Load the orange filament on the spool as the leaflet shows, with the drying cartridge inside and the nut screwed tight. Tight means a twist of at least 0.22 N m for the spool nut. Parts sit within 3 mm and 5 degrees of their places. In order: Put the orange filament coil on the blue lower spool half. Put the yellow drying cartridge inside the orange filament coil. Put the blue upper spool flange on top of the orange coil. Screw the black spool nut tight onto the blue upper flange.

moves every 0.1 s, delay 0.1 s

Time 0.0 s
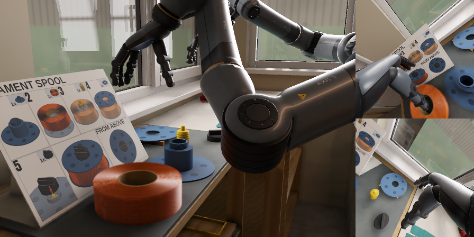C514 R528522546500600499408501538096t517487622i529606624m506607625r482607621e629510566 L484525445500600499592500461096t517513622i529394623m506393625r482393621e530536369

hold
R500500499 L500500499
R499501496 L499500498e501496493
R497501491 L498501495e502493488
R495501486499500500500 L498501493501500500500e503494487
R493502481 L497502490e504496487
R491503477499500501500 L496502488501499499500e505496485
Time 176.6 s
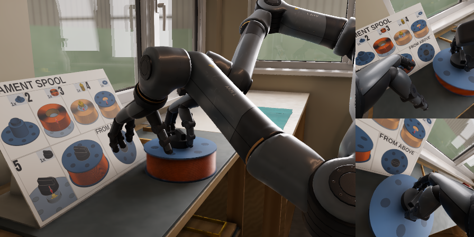C514 R504570473499600499445501584060t516505623i527582625m506582624r486543556e571487518 L484559432516595525584500446096t517513622i529394623m506393625r482393621e553552346

R501501500501519500500
R501501500500519500500
R501501500500518500500
R501501500500518500500
R500501500500517500500
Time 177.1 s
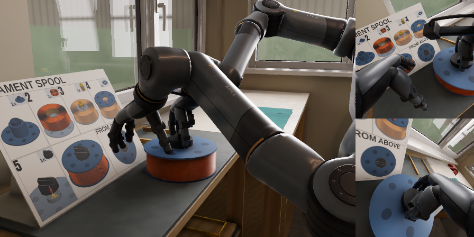C514 R504570473499600499477500597060t516505623i527582625m506582624r486543556e568490511 L484559432516595525584500446096t517513622i529394623m506393625r482393621e554552346

R500501500500515500500e496504488
R500501500500512500500
R500501500500509500500
R500501500500507500500
R500500500500505500500
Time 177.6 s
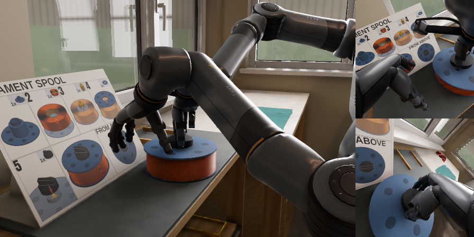C514 R504570473499600500499500600060t516506623i527582625m506582624r486543556e567492507 L484559432516595525584500446096t517513622i529394623m506393625r482393621e553552346

hold
R500501500500501500500
Rt503520499m500490499
hold
hold
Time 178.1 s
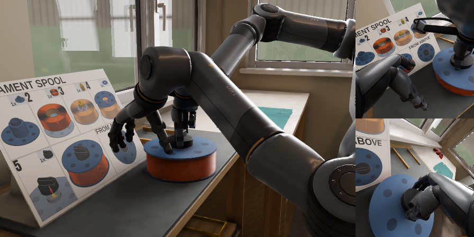C514 R504570473499600500505500600060t516506623i527582625m506583624r486543556e567492506 L484559432516595525584500446096t517513622i529394623m506393625r482393621e553552346

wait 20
Rt501513500i500493500m500494499
Rt500503500i500498500m500498500
Rt500499500i500501500m500501500
Rt500499500i500501500m500501500
Rt500498500i500502500m500502500
R500500500t500498500i500502500m500502500
Rt500494500i501509500m500509500r500499502
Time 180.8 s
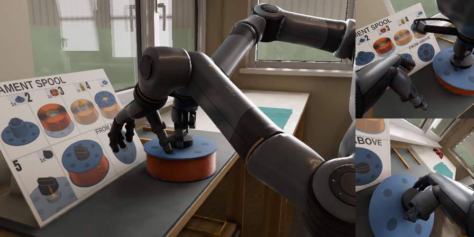C514 R504570473499600500504500600066t517502623i527585625m506585625r486543556e567492506 L484559432516595525584500446096t517513622i529394623m506393625r482393621e553552346

Rt500492500i501512500m500512500r500499505
Rt500495500r500499505
Rt500499500r500499505
Ri500501500m500501500r500499505
Rr500499504
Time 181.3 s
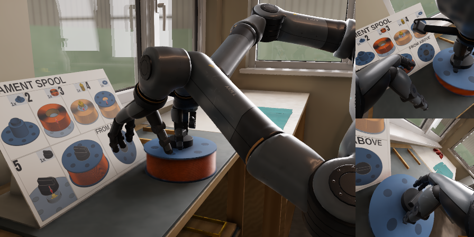C514 R504570473499600500504500600084t517496623i528597625m506597625r487541563e567492506 L484559432516595525584500446096t517513622i529394623m506393625r482393621e553552346

Rr500499503
hold
R500500500500499500500
R500500500500497500500
R500500500500496500500
R501500500500493500500
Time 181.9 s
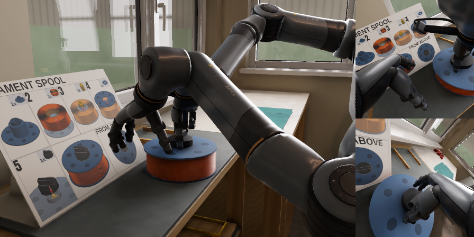C514 R504570473499600500502500600083t517496623i528597625m506597625r487540566e567492507 L484559432516595525584500446096t517513622i529394623m506393625r482393621e553552346

R501500500500491500500
R500500501500489500500
R499500501500486500500
R500500500500483500500
R500499499500482500500
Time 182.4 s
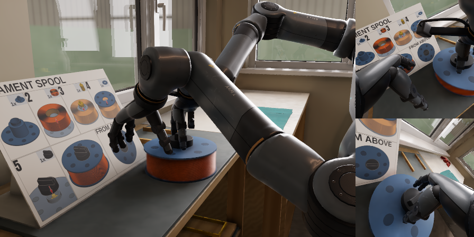C514 R504570473500600500484500599083t517496623i528597625m506597625r487540566e568491510 L484559432516595525584500446096t517513622i529394623m506393625r482393621e553552346

R500499499500482500500e506491511
R500499500500482500500
R500500500499482500500
R500501500499481500500
R500500501500481500500
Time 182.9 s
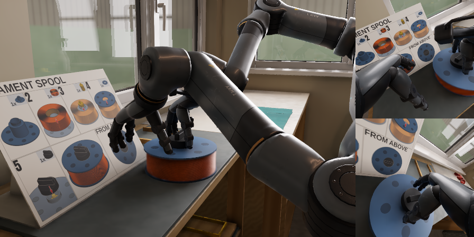C514 R504570473500600499449501586083t517496623i528597625m506597625r487540566e571487518 L484559432516595525584500446096t517513622i529394623m506393625r482393621e554552346

R500500501500482500500e507494512
R500500500500482500500
R500500500500481500500
R500500500500481500500
R500500500499482500500
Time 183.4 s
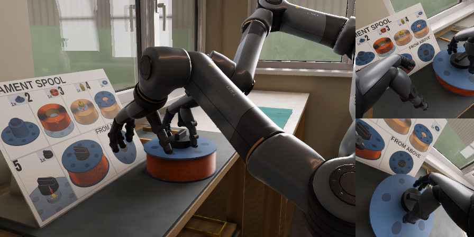C514 R504570473500600500425500566083t517496623i528597625m506597625r487540566e575485523 L484559432516595525584500446096t517513622i529394623m506393625r482393621e554552346

R500500500499482500500
R500500500500482500500e509496512
R500499500500481500500
R500499499499481500500
R500500499499482500500
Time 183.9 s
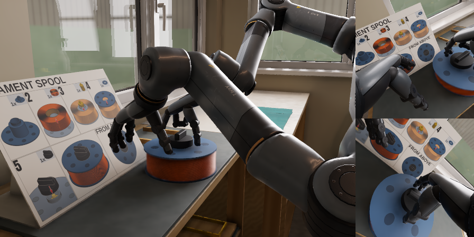C514 R504570473501600500405501532083t517496623i528597625m506597625r487540566e580484532 L484559432516595525584500446096t517513622i529394623m506393625r482393621e554552346

R500500500500482501500
R500500500500482501500e508499510
R500500500500482500500
R500499500500481500500
R500500500499481500500
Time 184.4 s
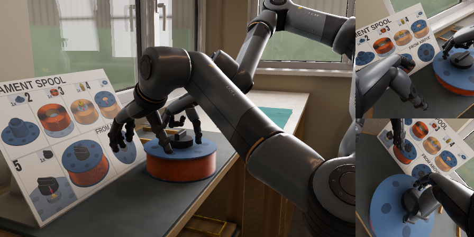C514 R504570473500600500400500502083t517496623i528597625m506597625r487540566e583484536 L484559432516595525584500446096t517513622i529394623m506393625r482393621e554552346

R500500500499482500500
R500500500500482499500
R500500500500482499500e503492499
R500500500500482500500
R501499500500481500500
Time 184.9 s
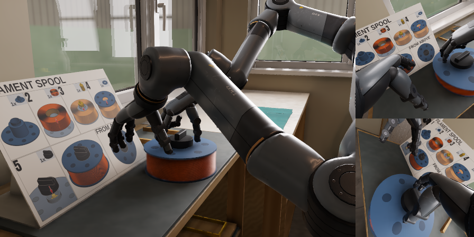C514 R504570473501600500406501465083t517496623i528597625m506597625r487540566e586482538 L484559432516595525584500446096t517513622i529394623m506393625r482393621e554552346

R501500500500481500500
R500500499500482500500
R500500499500482500500
R500499500500481500500
R501500500500481500500
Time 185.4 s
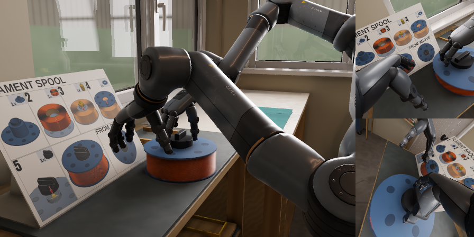C514 R504570473501600500424501435083t517496623i528597625m506597625r487540566e585479536 L484559432516595525584500446096t517513622i529394623m506393625r482393621e554552346

R501501501500481500500
R500500501500482500500e497526510
R500499500500483500500
R501499498500485500500
R501500500500488500500
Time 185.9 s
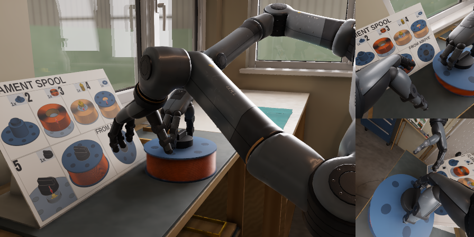C514 R505570473500600500449500414083t517496623i528597625m506597625r487540566e584492541 L484559432516595525584500446096t517513622i529394623m506393625r482393621e554552346

R500500501500491500500
R500501500500493500500
R500500499500495500500
hold
hold
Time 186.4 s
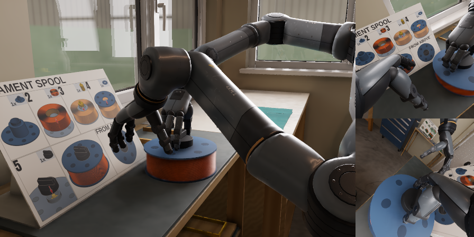C514 R505570472500600500462500408083t517496623i528597625m506597625r487540566e583496541 L484559432516595525584500446096t517513622i529394623m506393625r482393621e554552346

Rt500501500
Rt500506500i500495500m500495500
hold
Rt500505500i500495500m500495500
Rt500505500i500495500m500495500
Rt500501500i500495500m500495500
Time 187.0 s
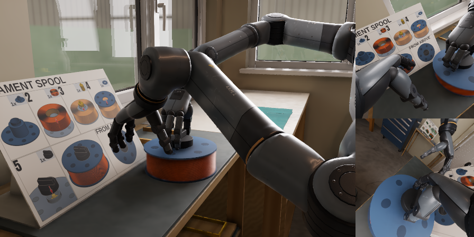C514 R505570473500600500462500408072t517502623i528591625m506591625r487540566e583496541 L484559432516595525584500446096t517513622i529394623m506393625r482393621e554552346

R500500500i500495500m500495500
Ri500495500m500495500
Ri500495500m500495500
Ri500495500m500495500
Ri500495500m500495500
